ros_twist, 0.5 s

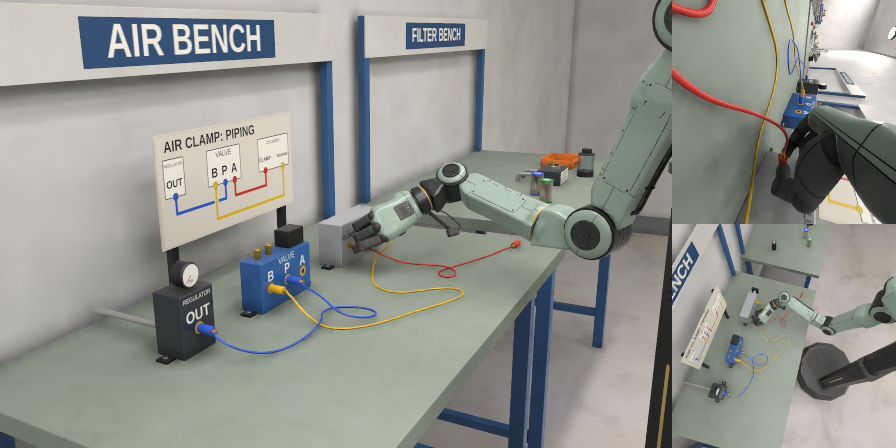R 473 500 44, 47 67 -57, -80 60 5, 3, tips 22 38 128, 25 67 131, 8 54 76, -13 52 67. Base. Camera -975 743 500, 96 -13 -26, -14 -99 -2

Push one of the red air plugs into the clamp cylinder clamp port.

twist: {linear: {x: 0.009, y: 0.012, z: 0.000}, angular: {x: 0.00, y: 0.00, z: 0.00}}
gripper: {position: 0.000}
thumb: {thumb_x: 0.000, thumb_y: 0.000, thumb_z: 0.000}
index: {index_x: 0.000, index_y: 0.000, index_z: 0.000}
middle: {middle_x: 0.000, middle_y: 0.000, middle_z: 0.000}
ring: {ring_x: 0.000, ring_y: 0.000, ring_z: 0.000}
cmd_vel: {linear: {x: 0.000, y: 0.000}, angular: {z: 0.000}}
